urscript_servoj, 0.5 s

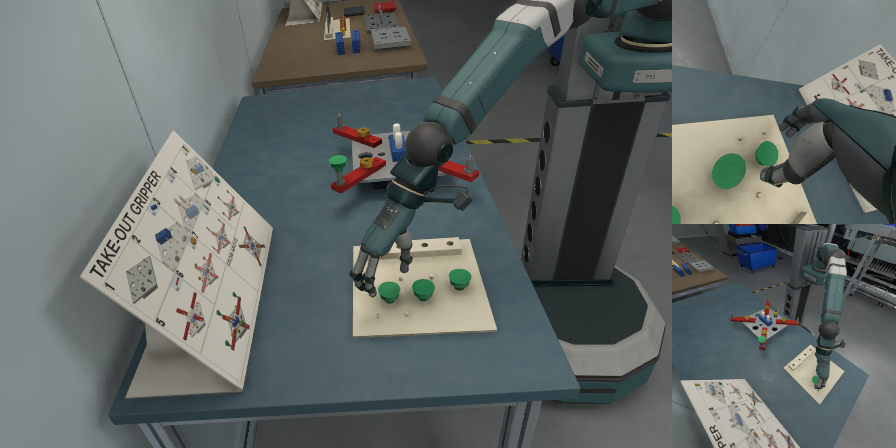R joints 50 75 46 22 0, 573 -578 63, 0 0 -100, 65 -76 0, 64, tips 15 7 124, 24 86 125, 6 86 125. Torso joints 708. Base. Camera 1185 -547 642, -79 -14 -59, -9 99 -11
servoj([0.8641, 1.3067, 0.8106, 0.3810, 0.0057])
rq_move(86)
set_thumb([0.015, 0.007, 0.124])
set_index([0.024, 0.086, 0.125])
set_middle([0.006, 0.086, 0.125])
set_torso([0.708])
set_base([0.000, 0.000, 0.0000])

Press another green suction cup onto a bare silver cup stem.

servoj([0.8622, 1.3261, 0.8094, 0.3588, 0.0016])
rq_move(116)
set_thumb([0.015, 0.014, 0.124])
set_index([0.024, 0.080, 0.125])
set_middle([0.006, 0.081, 0.125])
set_base([0.000, 0.000, -0.0002])
